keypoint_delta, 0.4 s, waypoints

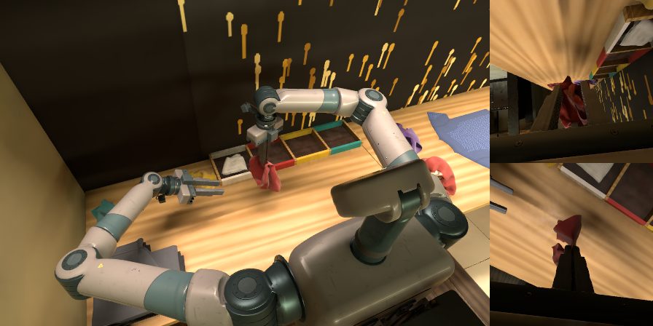R 63 815 778, 0 100 0, 74 0 67, 2. L -107 911 720, 82 47 32, -37 0 93, 35. Base. Camera 1097, -1 73 68, 100 1 0

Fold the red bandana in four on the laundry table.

R502494500504500502496500498 L500500498502490504498502504 B500500500
